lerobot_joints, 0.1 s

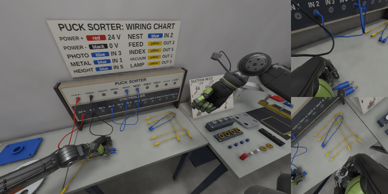R joints 120 90 -95 116 118 -89 106, 351 -298 329, -4 87 -49, 37 -44 -82, 14, tips 17 27 106, 17 67 108, 7 43 74, -10 40 66, -21 40 59. L joints 59 49 -90 106 45 -28 70, 454 74 18, -13 -51 -85, -97 25 0, 13, tips 17 -27 106, 17 -67 108, 7 -44 74, -10 -40 66, -22 -39 60. Torso joints 474. Base. Head -17 36. Camera 106 -27 608, 77 -24 -59, -29 -96 0
{"right_j1.pos": 120.5, "right_j2.pos": 89.7, "right_j3.pos": -95.2, "right_j4.pos": 116.2, "right_j5.pos": 118.5, "right_j6.pos": -89.4, "right_j7.pos": 105.6, "right_grip.pos": 14, "right_thumb_x.pos": 17.1, "right_thumb_y.pos": 26.5, "right_thumb_z.pos": 106.3, "right_index_x.pos": 17.3, "right_index_y.pos": 67.1, "right_index_z.pos": 107.9, "right_middle_x.pos": 6.6, "right_middle_y.pos": 43.2, "right_middle_z.pos": 73.7, "right_ring_x.pos": -9.9, "right_ring_y.pos": 40.0, "right_ring_z.pos": 65.7, "right_little_x.pos": -21.2, "right_little_y.pos": 39.5, "right_little_z.pos": 59.0, "left_j1.pos": 59.2, "left_j2.pos": 49.5, "left_j3.pos": -90.3, "left_j4.pos": 106.5, "left_j5.pos": 45.0, "left_j6.pos": -28.1, "left_j7.pos": 70.2, "left_grip.pos": 14, "left_thumb_x.pos": 17.5, "left_thumb_y.pos": -27.2, "left_thumb_z.pos": 106.1, "left_index_x.pos": 17.5, "left_index_y.pos": -67.2, "left_index_z.pos": 107.9, "left_middle_x.pos": 6.6, "left_middle_y.pos": -44.0, "left_middle_z.pos": 74.4, "left_ring_x.pos": -10.1, "left_ring_y.pos": -40.2, "left_ring_z.pos": 65.8, "left_little_x.pos": -21.6, "left_little_y.pos": -39.0, "left_little_z.pos": 59.6, "t1.pos": 473.7, "forward.pos": 0.0, "left.pos": 0.0, "turn_left.pos": 0.0, "pan.pos": -17.0, "tilt.pos": 35.9}

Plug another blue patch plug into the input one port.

{"right_j1.pos": 120.5, "right_j2.pos": 89.8, "right_j3.pos": -95.2, "right_j4.pos": 116.2, "right_j5.pos": 118.5, "right_j6.pos": -89.5, "right_j7.pos": 105.6, "right_grip.pos": 14, "right_thumb_x.pos": 17.1, "right_thumb_y.pos": 25.8, "right_thumb_z.pos": 105.9, "right_index_x.pos": 17.3, "right_index_y.pos": 67.2, "right_index_z.pos": 107.9, "right_middle_x.pos": 6.6, "right_middle_y.pos": 43.5, "right_middle_z.pos": 73.1, "right_ring_x.pos": -10.0, "right_ring_y.pos": 40.4, "right_ring_z.pos": 65.5, "right_little_x.pos": -20.9, "right_little_y.pos": 39.5, "right_little_z.pos": 59.1, "left_j1.pos": 56.9, "left_j2.pos": 47.2, "left_j3.pos": -89.3, "left_j4.pos": 103.7, "left_j5.pos": 42.4, "left_j6.pos": -27.8, "left_j7.pos": 71.5, "left_grip.pos": 14, "left_thumb_x.pos": 17.4, "left_thumb_y.pos": -27.0, "left_thumb_z.pos": 106.2, "left_index_x.pos": 17.5, "left_index_y.pos": -67.3, "left_index_z.pos": 107.9, "left_middle_x.pos": 6.6, "left_middle_y.pos": -44.0, "left_middle_z.pos": 74.6, "left_ring_x.pos": -10.2, "left_ring_y.pos": -40.3, "left_ring_z.pos": 65.7, "left_little_x.pos": -21.3, "left_little_y.pos": -39.0, "left_little_z.pos": 59.6, "t1.pos": 473.7, "forward.pos": 0.1, "left.pos": -0.2, "turn_left.pos": 0.0, "pan.pos": -17.0, "tilt.pos": 35.9}
